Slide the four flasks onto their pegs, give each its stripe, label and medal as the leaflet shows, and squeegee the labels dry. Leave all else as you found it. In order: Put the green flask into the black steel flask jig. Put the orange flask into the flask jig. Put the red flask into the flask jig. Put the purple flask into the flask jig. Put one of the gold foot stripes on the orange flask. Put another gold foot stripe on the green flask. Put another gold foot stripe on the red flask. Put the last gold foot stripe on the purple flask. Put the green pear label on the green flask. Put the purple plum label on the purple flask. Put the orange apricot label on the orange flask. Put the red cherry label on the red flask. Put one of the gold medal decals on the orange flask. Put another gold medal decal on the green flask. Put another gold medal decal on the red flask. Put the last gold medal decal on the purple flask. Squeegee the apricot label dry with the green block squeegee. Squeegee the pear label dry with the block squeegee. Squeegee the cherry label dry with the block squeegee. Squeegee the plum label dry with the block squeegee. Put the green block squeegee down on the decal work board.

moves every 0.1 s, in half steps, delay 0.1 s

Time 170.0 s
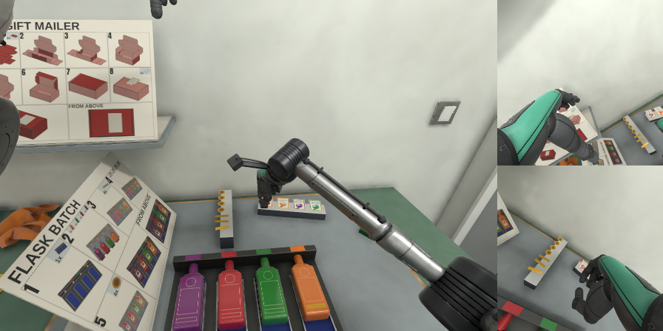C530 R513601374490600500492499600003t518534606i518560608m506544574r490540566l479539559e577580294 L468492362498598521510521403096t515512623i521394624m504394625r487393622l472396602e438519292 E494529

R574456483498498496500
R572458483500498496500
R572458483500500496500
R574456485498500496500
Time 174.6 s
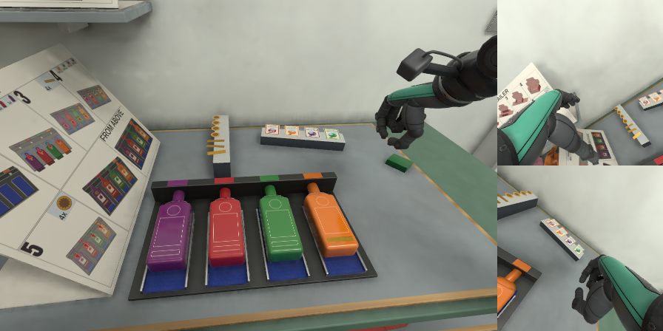C539 R570562345500600500492500600003t518534606i518560608m506544574r490540566l479539559e614564267 L470485345498598522510522403096t515512623i521394624m504394625r487393622l472396602e432513285 E494529

R500500498 B500485500
B500473500
B500463500
B500456500
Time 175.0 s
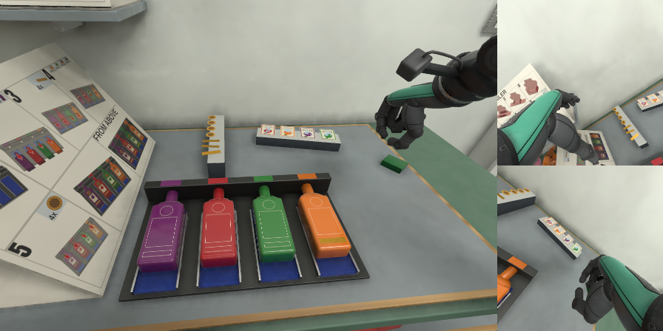C539 R570562345500600500492500600003t518534606i518560608m506544574r490540566l479539559e616564267 L469485345499598522510522403096t515512623i521394624m504394625r487393622l472396602e434513285 E494529

B500451500
B500448500
B499447500
B499450500
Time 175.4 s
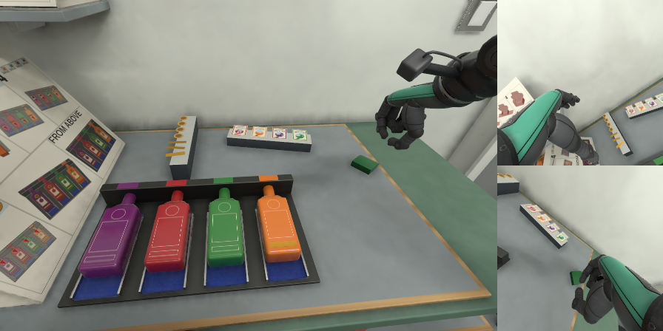C539 R570563345500600500492500600003t518534606i518560608m506544574r490540566l479539559e614564267 L470485345498598522510522403096t515512623i521394624m504394625r487393622l472396602e433513285 E494529

L502500498 B500456500
B500464500
B500473500
B500485500
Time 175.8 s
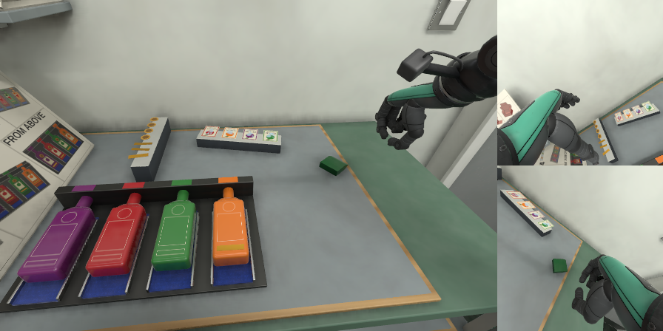C539 R570563345499600500492500600003t518534606i518560608m506544574r490540566l479539559e613564267 L470485345497598522510522403096t515512623i521394624m504394625r487393622l472396602e431513285 E494529

hold
hold
hold
hold
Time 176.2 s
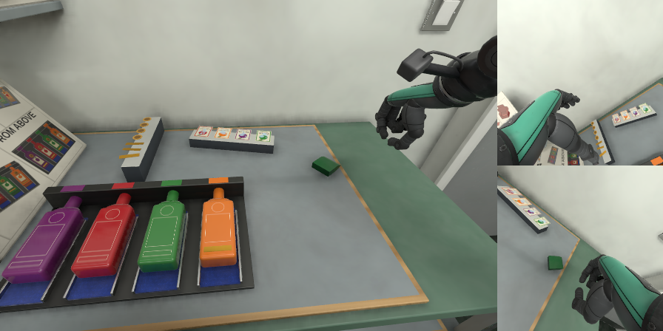C539 R570563345500600500492500600003t518534606i518560608m506544574r490540566l479539559e614564267 L470485345498598521510522403096t515512623i521394624m504394625r487393622l472396602e433513285 E494529

hold
R502500500
hold
hold
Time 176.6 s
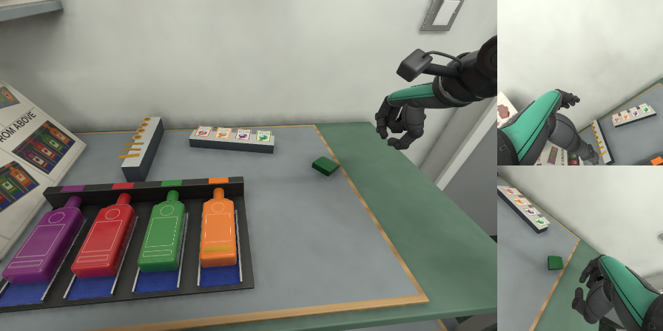C539 R570563345500600500492500600003t518534606i518560608m506544574r490540566l479539559e614564267 L470485345498598521510522403096t515512623i521394624m504394625r487393622l472396602e432513285 E494529

hold
hold
E507500
E530500
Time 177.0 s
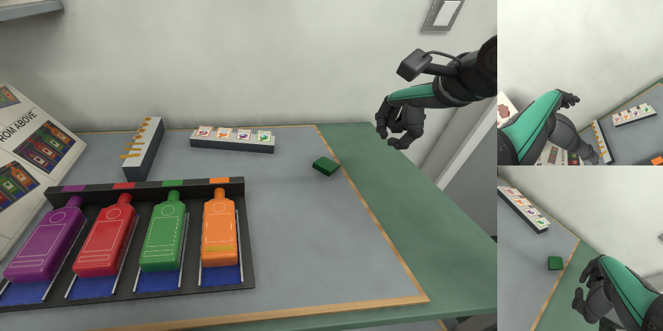C539 R570563345500600500492500600003t518534606i518560608m506544574r490540566l479539559e614564267 L470485345498598521510522403096t515512623i521394624m504394625r487393622l472396602e432513285 E494529

E562500
E593500
E611500
E609500
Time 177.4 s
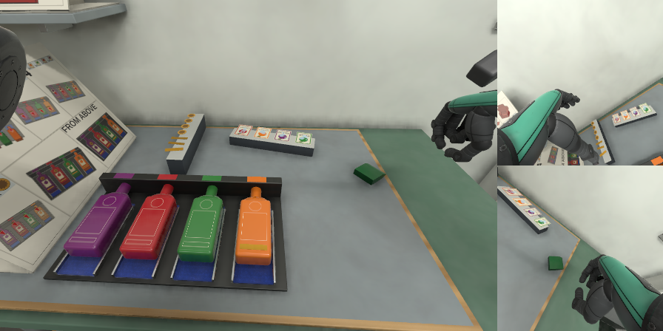C539 R593563329500600500512500599003t518534606i518560608m506544574r490540566l479539559e620564243 L495485349502598521489522403096t515512623i521394624m504394625r487393622l472396602e446513298 E506529

E588500
E554500
hold
hold
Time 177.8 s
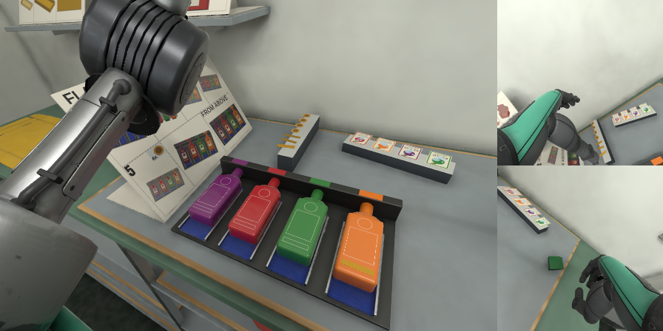C537 R625563285500600500550500587003t518534606i518560608m506544574r490540566l479539559e616565196 L543486342511598519452522415096t515512623i521394624m504394625r487393622l472396602e478514314 E530529

hold
hold
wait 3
L498502502498498498500
L498512508494494494500e488504507
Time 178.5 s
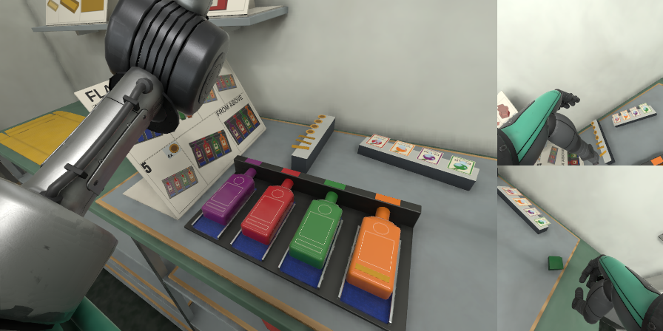C537 R627563281500600500553500585003t518534606i518560608m506544574r490540566l479539559e615565192 L547486341511598518450522416096t515512623i521394624m504394625r487393622l472396602e481514315 E531529

L496524518488490490500e476508513
L491538526482484486500e465514519
L487556532474476483500e455520521
L485568538467470479500e443522523
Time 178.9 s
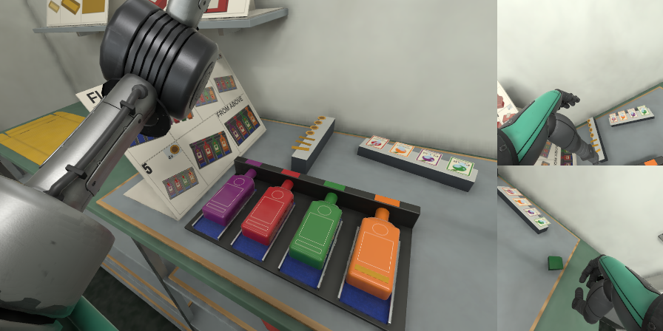C537 R627563281500600500553500585003t518534606i518560608m506544574r490540566l479539559e615565192 L546491344517598511458518411096t515512623i521394624m504394625r487393622l472396602e476516318 E531529

L477578537461466477500e431524522
L469602539453460479500e425536520
Re500494498 L463606537449452477500e420530514
L455620531443446479500e414532510
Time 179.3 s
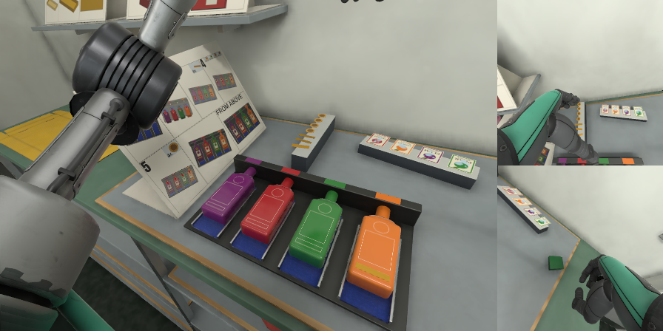C537 R627564281500600500553500585003t518534606i518560608m506544574r490540566l479539559e615565192 L542509351532594489484494402096t515512623i521394624m504394625r487393622l472396602e462522323 E532529

L447630527438442482500e416538506
L442620519438438484500e414528496
L436622510436438490500e420530492
L436604500440438492500e426522486
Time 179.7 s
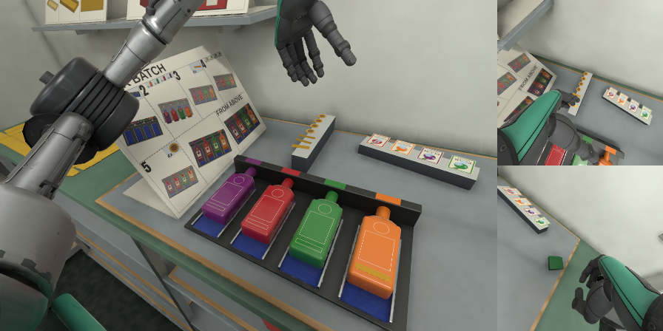C537 R627564281500600500553500585003t518534606i518560608m506544574r490540566l479539559e615565192 L532536356553579468522451415096t515512623i521394624m504394625r487393622l472396602e443530324 E532529

L438600496446442497500e436524484
L446580493452450499500e446516483
L454566491460458501500e458512485
L466546491472468501500e470510489
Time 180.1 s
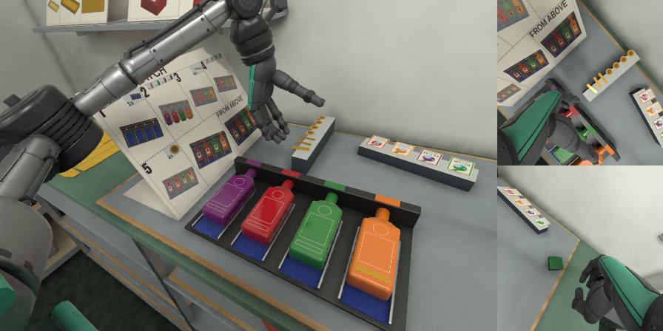C537 R627564281500600500553500585003t518534606i518560608m506544574r490540566l479539559e615565192 L520557356571562466548423458096t515512623i521394624m504394625r487393622l472396602e429535321 E531529

L480526493482482502500e482506494
L492510498492494502500
hold
hold
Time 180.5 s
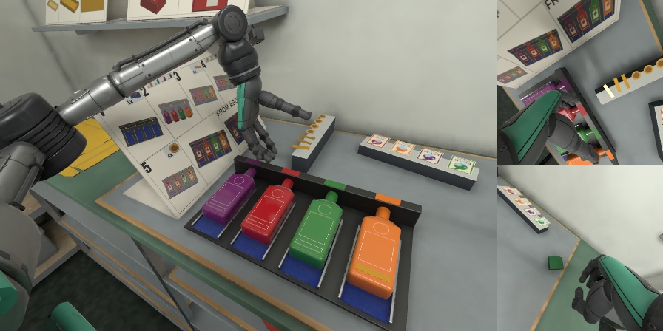C537 R627563281500600500553500585003t518534606i518560608m506544574r490540566l479539559e615565192 L515563355575558469554419478096t515512623i521394624m504394625r487393622l472396602e424536319 E531529

hold
hold
Li499500500m500504500
Li498500500m500524497r500516501l500505503
Li496500500m501551480r500544493l502529507
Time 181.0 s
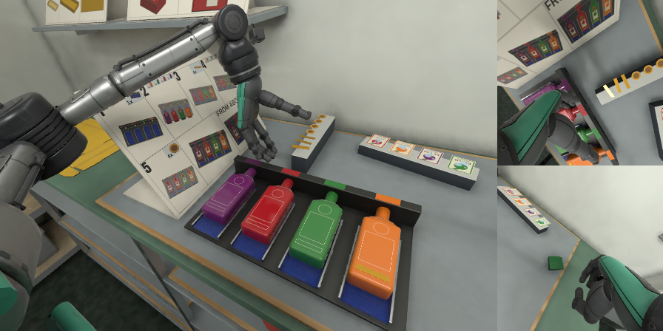C537 R627563281500600500553500585003t518534606i518560608m506544574r490540566l479539559e615565192 L515563355575558469554419478096t515512623i521394624m504396625r487394622l472396602e424536319 E531529

L500500498i495500500m502555456r502562465l506558492
Lm502535456r503548448l507559463
Lm501512473r502520457l504533454
Lm501503492r501504480l501507466
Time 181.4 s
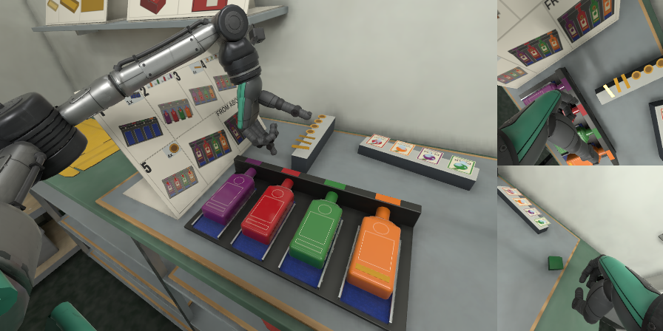C537 R627563281500600500553500585003t518534606i518560608m506544574r490540566l479539559e615565192 L515563355575558469554419478072t515512623i516396624m506455581r490459580l479460583e424536319 E531529

Lm500501495r500501496l500500489
Lt500499500i500502500r500501495l501500495
L500502506t500493501i500507501
L500504512t500488501i500512500
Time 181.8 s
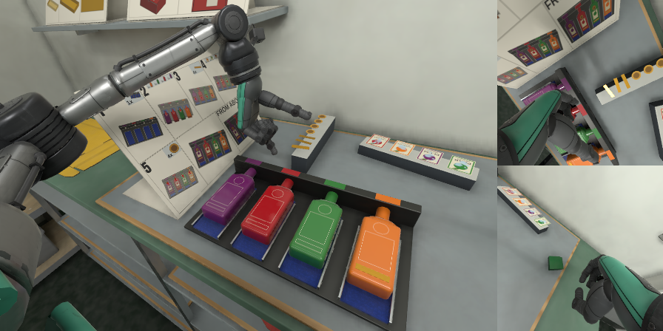C537 R627563281500600500553500585003t518534606i518560608m506544574r490540566l479539559e615565192 L515563355575558469554419478069t515511623i515399625m506456575r490460568l479461561e424536319 E531529

L500506516t500485501i500508499
L499510522t500487500
L499512526t500487500i500506499
L499510530500498500500t500487500i500511500
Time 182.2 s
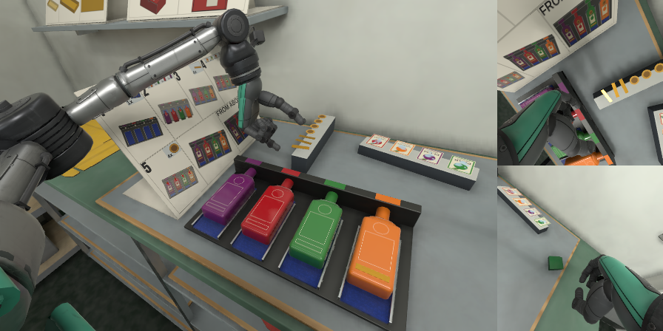C537 R627563281500600500553500585003t518534606i518560608m506544574r490540566l479539559e615565192 L515565359575558469554419478047t515495624i515410625m506456574r490460566l479461560e425536320 E531529

L499512532t500487500i500513500
L499516530t500489500i500513500
L499518530t500491500i500512500
L501520530t500492500i500511500
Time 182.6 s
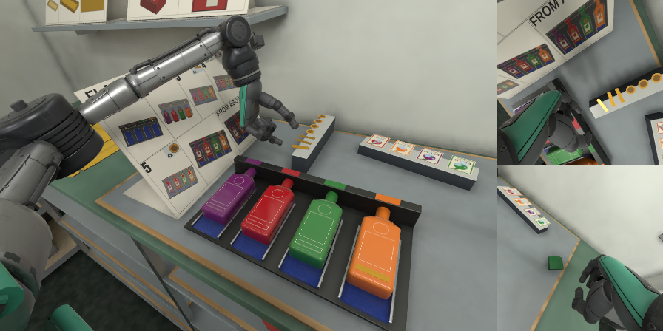C537 R627563281500600500553500585003t518534606i518560608m506544574r490540566l479539559e615565192 L515568366575558469554419478024t515480624i515425625m506456574r490460566l479461560e429537321 E531529

L503522528t500491500i500510500
L503524526t500495500i500504500
L501526524t500497500i500504500
L503528522
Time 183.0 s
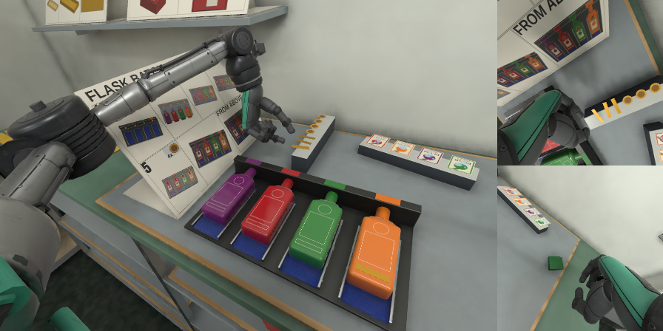C537 R627563281500600500553500585003t518534606i518560608m506544574r490540566l479539559e615565192 L516574372575558469554419478011t515472624i516435625m506457574r490460566l479461560e433538323 E531529

L504526518t500493498i500508498m500500499r500499499l500500499
L506524512t500498500i500501500m500500501r500499500l500499500
L506520508t500495499i500504499m500500499
L504518504t500503501i500497501m500500501r500500501l500500501
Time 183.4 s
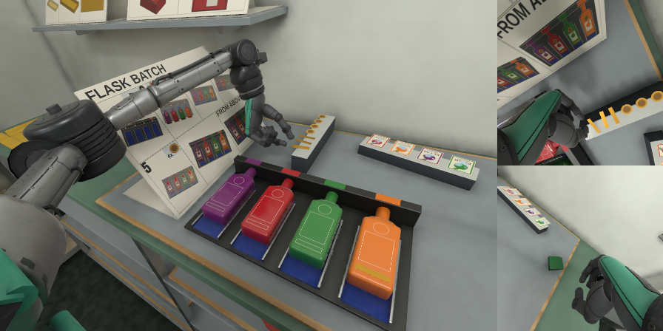C537 R627563281500600500553500585003t518534606i518560608m506544574r490540566l479539559e615565192 L517579376575558469554419478005t515468624i516440625m506457574r490460566l479461559e436540323 E531529

L504516502t500501501
L504514502
hold
Li499499500
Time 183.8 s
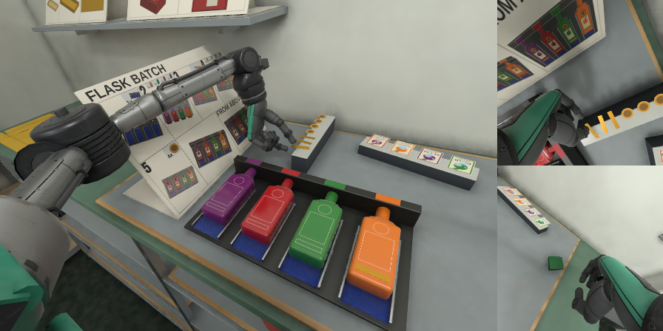C537 R627563281500600500553500585003t518534606i518560608m506544574r490540566l479539559e615565192 L518583376575558469554419478007t515469625i516438625m506456575r490460566l478461560e437542324 E531529

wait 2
L500500500
hold
L502500498
L504498498
L506498498
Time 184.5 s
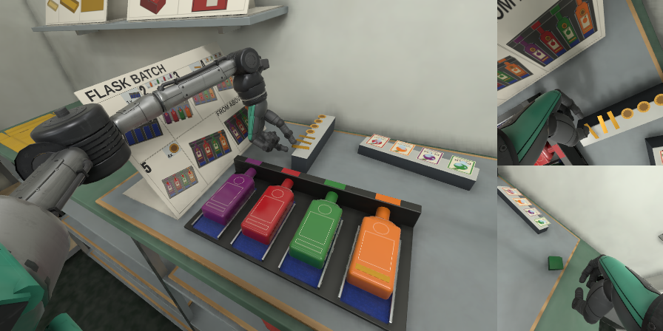C537 R627563281500600500553500585003t518534606i518560608m506544574r490540566l479539559e615565192 L518583376575558469554419478007t515469625i515437625m506456575r490460566l478461560e437542324 E532529

L508498498
L508498498
L508498498
L508500496
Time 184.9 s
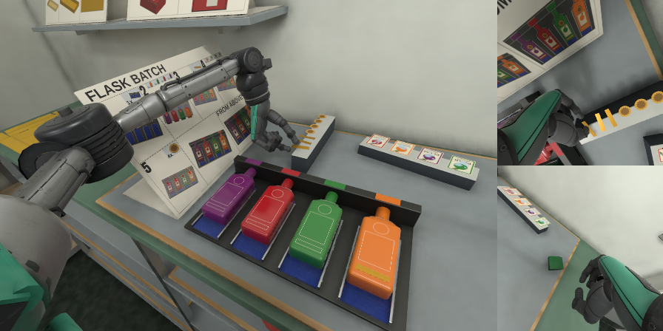C537 R627563281500600500553500585003t518534606i518560608m506544574r490540566l479539559e615565192 L520583376575558469554419478007t515469625i515437625m506456575r490460566l478461560e438542324 E531529

L508500496
L506500498
L504498500
hold
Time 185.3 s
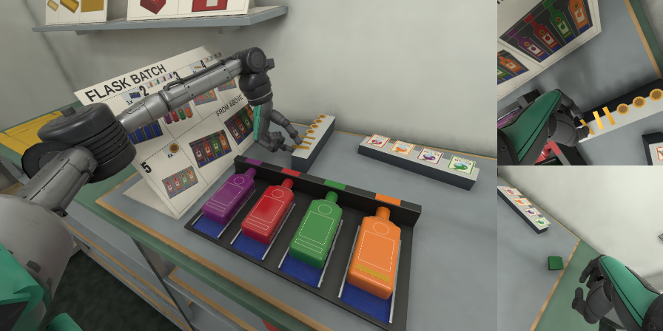C537 R627563281500600500553500585003t518534606i518560608m506544574r490540566l479539559e615565192 L521583375575558469554419478007t515469625i515437625m506456575r490460566l478461560e439542324 E531529

L502500498
L500500498e498492500
hold
hold
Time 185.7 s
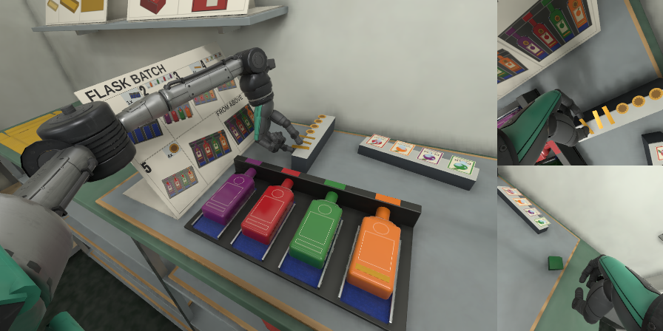C537 R627563281500600500553500585003t518534606i518560608m506544574r490540566l479539559e615565192 L522583375575559469554419478007t515469625i515437625m506456575r490460566l478461560e439541324 E531529

Lt500497499i500501500
L500500500t500493499i501504500
hold
Lt500496500i501505500
Lt500497500i500505500
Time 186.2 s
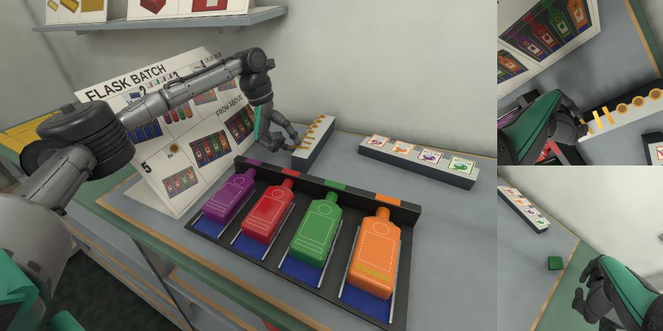C537 R627563281500600500553500585003t518534606i518560608m506544574r490540566l479539559e615565192 L522583375575558469554419478000t515464624i516440625m506456575r490460566l478461560e439541324 E531529

Lt500497500
Lt500497500i500505500
Lt500497500i501505500
hold
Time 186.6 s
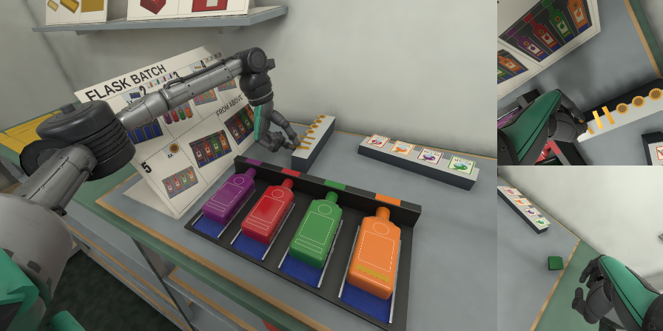C537 R627563281500600500553500585003t518534606i518560608m506544574r490540566l479539559e615565192 L522583375575558469554419478000t515461624i516445626m506456575r490460566l478461560e439541324 E531529

Lt500497499i501504498m500500499r500500499l501500499
Lt500494498i501506497m500500497r500500497l501500497
hold
Lt501492498i501507498m500500497r500500497
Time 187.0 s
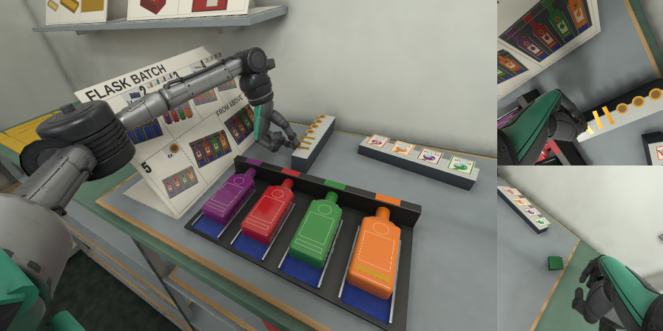C537 R627563281500600500553500585003t518534606i518560608m506544574r490540566l479539559e615565192 L522583375575558469554419478000t515460624i517448625m506456574r490460565l479461559e439541324 E531529

Lm500500497r500500497l500500498
L500496498m500500497l500500498
L502492498m500500497r500500497l500500498
L502488498m500500497r500500497l501499498
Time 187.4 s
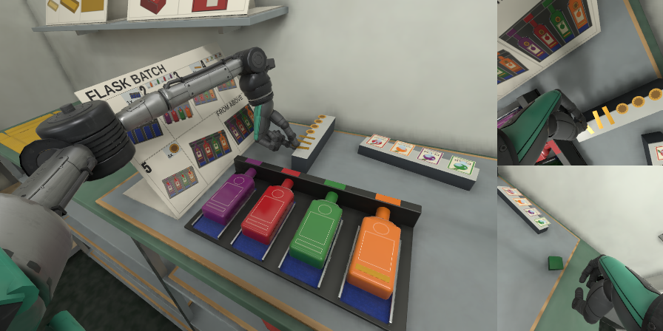C537 R627563281500600500553500585003t518534606i518560608m506544574r490540566l479539559e615565192 L522583375575558469554419478000t515459624i517448626m506456570r490460562l479461556e439541324 E531529

L502486498
L502482498m500500497r500499498l500499498
L504480496
L502480496
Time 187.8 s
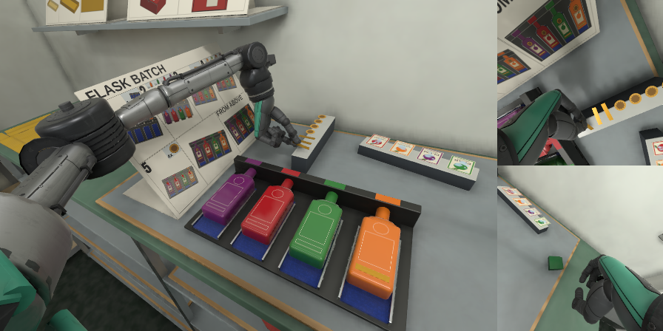C537 R627563281500600500553500585003t518534606i518560608m506544574r490540566l479539559e615565192 L522580375575558469554419478000t515459624i517448626m506456566r490460559l479460554e440540324 E531529

L502480496m500499499r500499499l500499499
L502482496
L502486496
L502490498
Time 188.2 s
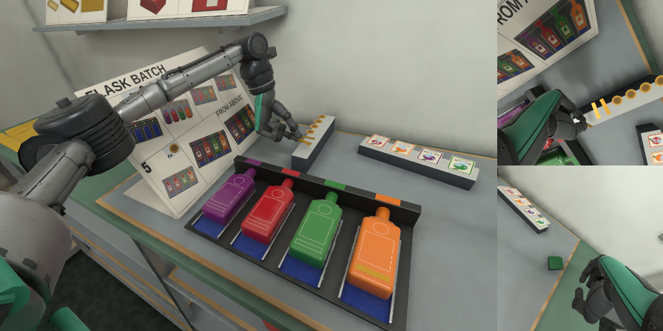C537 R627563281500600500553500585003t518534606i518560608m506544574r490540566l479539559e615565192 L523576374575558469554419478000t515459624i517448626m506456564r490459558l478459552e440539324 E531529

L502492498
L500494500
L500496500
hold
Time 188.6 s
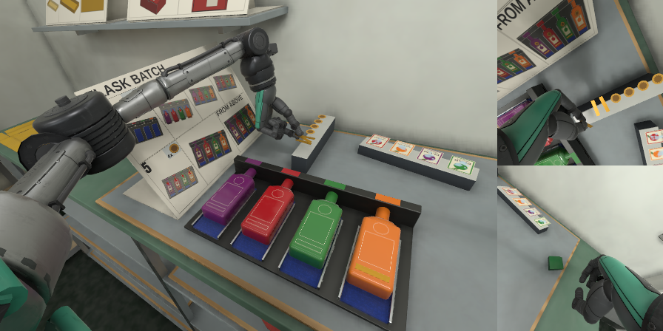C537 R627563281500600500553500585003t518534606i518560608m506544574r490540566l479539559e615565192 L523574374575558469554419478000t515459624i517448626m506455564r490458558l478458552e440538324 E531529

hold
L496496486
L493494474500502502500
L489492464502502504500
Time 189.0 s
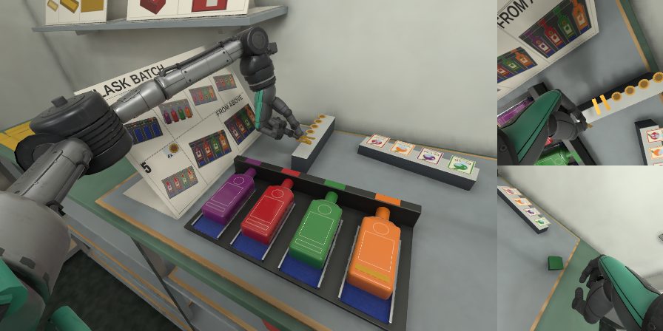C537 R627563281500600500553500585003t518534606i518560608m506544574r490540566l479539559e615565192 L523573372575559469554419478000t515459624i517448626m506455564r490458558l478458552e439538324 E532529

L487490456502502504500
L491490446500502506500
L496490438500504508500
L500494434500506508500
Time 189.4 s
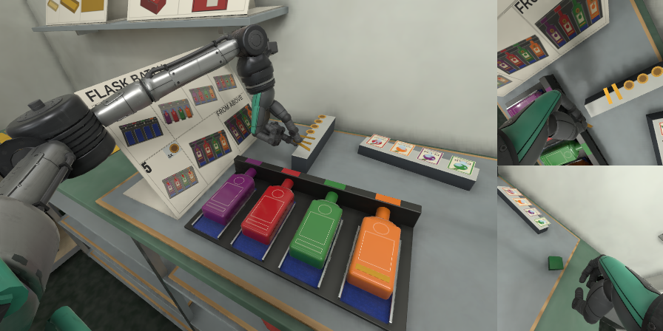C537 R627563281500600500553500585003t518534606i518560608m506544574r490540566l479539559e616565192 L520572362572562469557422477000t515459624i517448626m506455564r490458558l478458552e433538323 E531529

L504498434500504508500e484490496
L504500434500504510500
L502500436500506510500
L500498436500506510500
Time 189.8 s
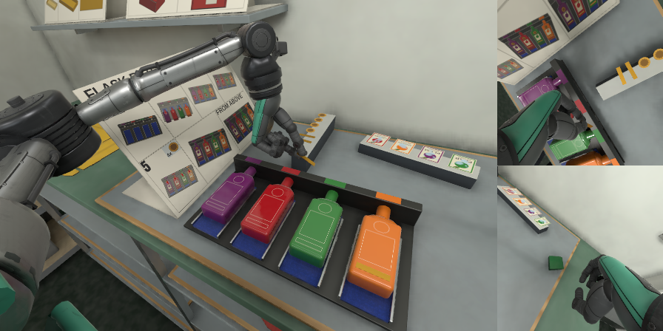C537 R627563281500600500553500585003t518534606i518560608m506544574r490540566l479539559e615565192 L520571347567567468562426474000t515459624i517448626m506455564r490458558l478458552e428536321 E532529

L500498434500504510500
L502498434500504508500
L502498434500504508500
L502496436500504510500
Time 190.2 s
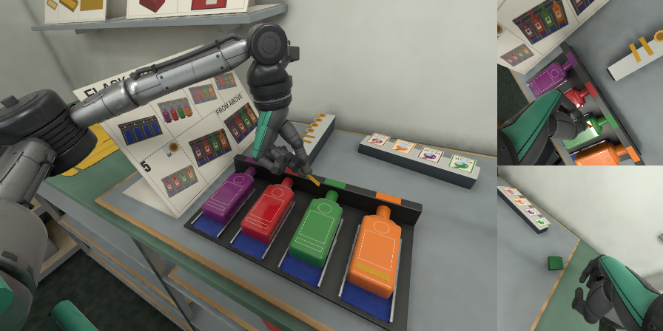C537 R627563281500600500553500585003t518534606i518560608m506544574r490540566l479539559e616565192 L520571333561572466566430471000t515459624i517448626m506455564r490458558l478458552e427535321 E531529

L504496436500506510500
L504496438500506508500
L502496440500504508500
L495502446500504508500
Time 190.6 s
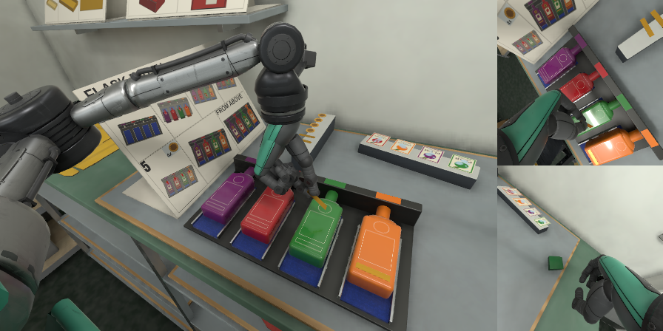C537 R627563281500600500553500585003t518534606i518560608m506544574r490540566l479539559e615565192 L520570319555576465569435469000t515459624i517448626m506455564r490458558l478458552e429534321 E532529

L491510454500504508500e502494500
L489518462e496496498
L487518470500502504500
L487518478
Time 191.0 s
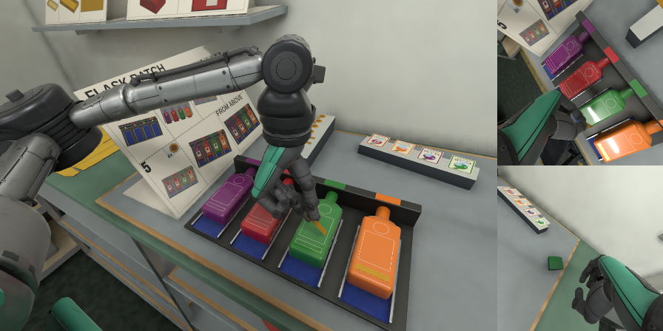C537 R627563281500600500553500585003t518534606i518560608m506544574r490540566l479539559e615565192 L518574309551578464572438467000t515459624i517448626m506455564r490458558l478458552e430534322 E531529

L490514484498502502500
hold
L498502498
hold
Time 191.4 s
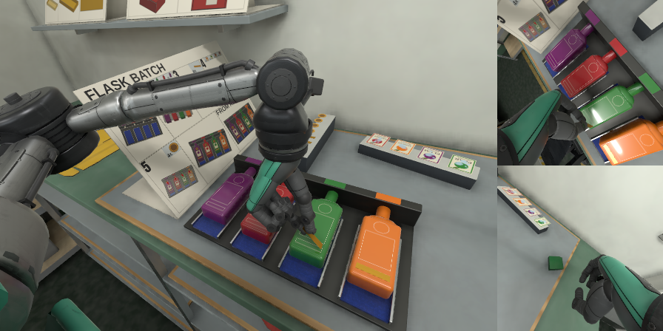C537 R627563281500600500553500585003t518534606i518560608m506544574r490540566l479539559e615565192 L516576306549579463572439467000t515459624i517448626m506455564r490458558l478458552e428535321 E531529

hold
L500500498
L502502498500500502500
L502504498
L502506500
L500506498t502493498i501507498r499499500
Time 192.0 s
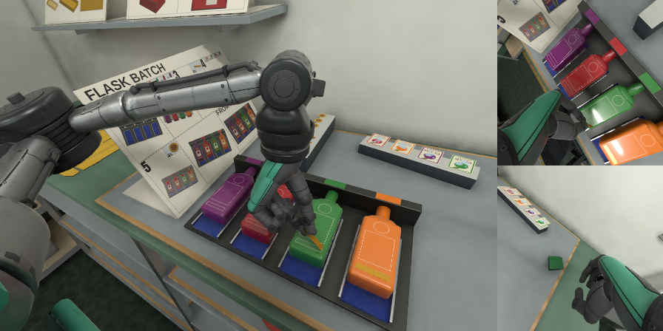C537 R627563281500600500553500585003t518534606i518560608m506544574r490540566l479539559e615565192 L516576306549579463573440467000t515459624i517448626m506455564r490458558l478458552e429535321 E531529

L500506498
L498506500
L496506502
L496504500
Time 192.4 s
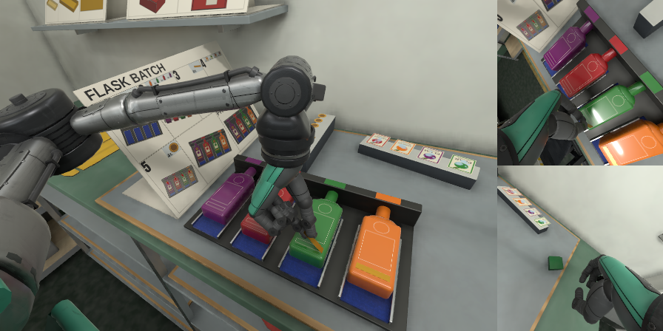C537 R627563281500600500553500585003t518534606i518560608m506544574r490540566l479539559e615565192 L516578306549579463573440467000t516459625i517448626m506455564r490458558l478458552e429535321 E531529

L498502500
L498502500
L498502500
hold
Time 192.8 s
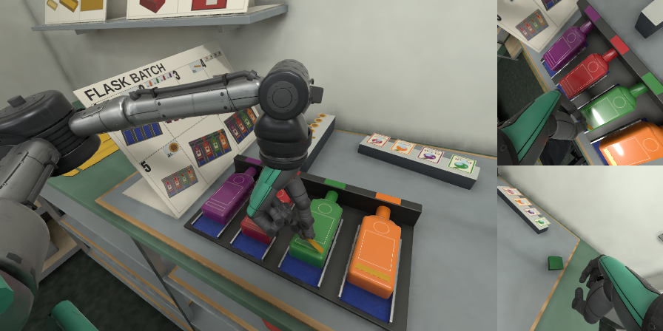C537 R627563281500600500553500585003t518534606i518560608m506544574r490540566l479539559e615565192 L516579306549579463573440467000t516459625i517448626m506455564r490458558l478458552e428536321 E531529

L500500500
hold
hold
hold
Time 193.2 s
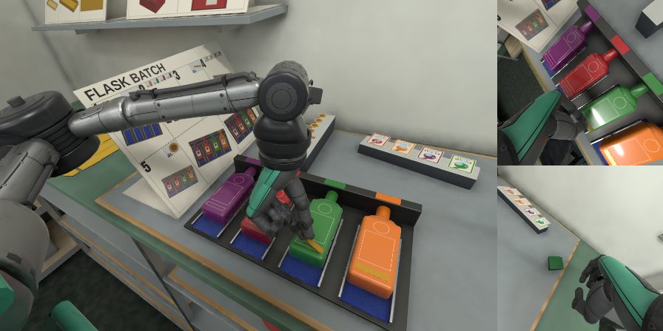C537 R627563281500600500553500585003t518534606i518560608m506544574r490540566l479539559e615565192 L515579306549579463573440467000t516459625i517448626m506455564r490458558l478458552e428536321 E531529

L498500502
L498500504
L496502504
L498504502
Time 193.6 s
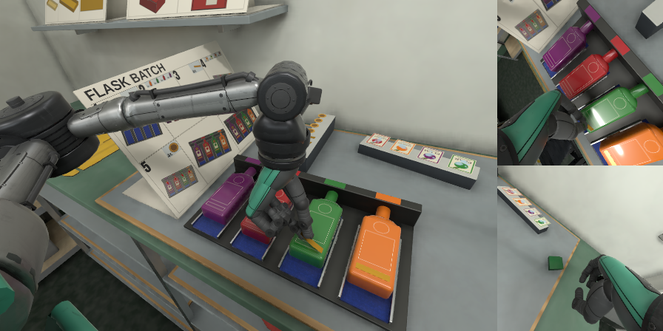C537 R627563281500600500553500585003t518534606i518560608m506544574r490540566l479539559e615565192 L515579307549579463573440467000t516459625i517448626m506455564r490458558l478458552e428536321 E532529

L498504500
L500504500
hold
L498502500
